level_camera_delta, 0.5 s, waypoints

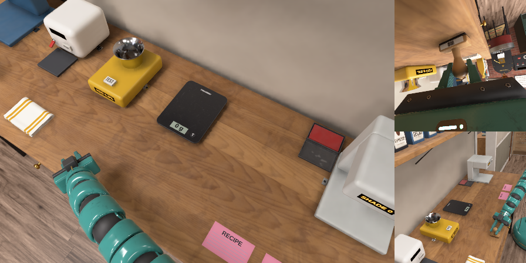R -375 790 359, -52 53 67, -79 0 -61, 30. Camera 844, 0 87 50, 100 -1 0

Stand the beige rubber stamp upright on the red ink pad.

R499391500500500500494
